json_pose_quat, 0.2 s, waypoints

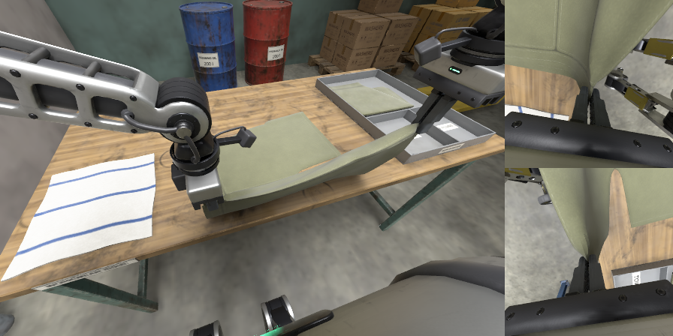R 312 -433 240, 0 0 -100, 100 0 0, 4. L 332 -5 131, 0 0 -100, -100 0 0, 6. Base. Head -17 49. Camera 115 -23 466, 63 -20 -75, -30 -95 0
{"right": {"position": [0.312, -0.433, 0.240], "rotation": [0.001, -0.707, -0.707, 0.000], "gripper": 0.004}, "left": {"position": [0.332, -0.005, 0.131], "rotation": [0.002, 0.706, -0.708, 0.000], "gripper": 0.006}, "base": [0.000, 0.000, 0.000], "head": [-0.301, 0.851]}

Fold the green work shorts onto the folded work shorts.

{"right": {"position": [0.331, -0.433, 0.250], "rotation": [0.000, -0.708, -0.707, 0.000], "gripper": 0.001}, "left": {"position": [0.341, -0.004, 0.138], "rotation": [0.001, 0.706, -0.708, 0.001], "gripper": 0.007}}
